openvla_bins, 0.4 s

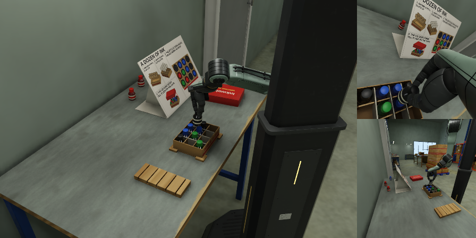R 79 -37 1281, 0 82 57, -32 -54 78, 8, tips 20 36 148, 21 73 150, 8 54 76, -14 52 67. Base. Camera 842, -1 -83 -56

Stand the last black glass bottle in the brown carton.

161 151 125 128 132 132 0 128 128 128 128 128 128 128 128 128 128 128 128 128 128 128
